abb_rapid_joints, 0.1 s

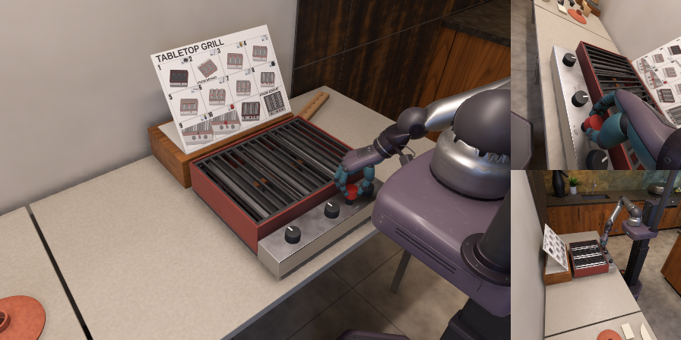R joints 94 88 53 131 73 -25 171, 324 -47 125, -1 1 -100, 69 72 0, 22, tips 15 28 124, 24 63 125, 7 67 125, -11 43 56, -22 42 51. Torso joints 869. Base. Camera -126 641 833, 61 -48 -64, -62 -79 1
MoveAbsJ [94.5,87.6,53.1,131.5,72.5,-24.8,170.9], vmax, fine, tool0;
g_MoveTo 22.3;
Set_thumb [14.9,27.6,123.9];
Set_index [23.8,62.6,125.4];
Set_middle [6.8,67.0,125.2];
Set_ring [-10.6,43.2,55.7];
Set_little [-22.0,42.0,50.8];
Set_torso [869.1];
Set_base [0.0,0.0,0.0];

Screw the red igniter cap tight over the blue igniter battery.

MoveAbsJ [94.5,87.6,53.3,131.5,72.7,-25.0,170.9], vmax, fine, tool0;
g_MoveTo 9.4;
Set_thumb [14.9,26.5,123.9];
Set_index [23.8,63.7,125.4];
Set_middle [6.7,68.1,125.2];
Set_ring [-10.3,42.7,55.7];
Set_little [-21.5,42.0,50.9];
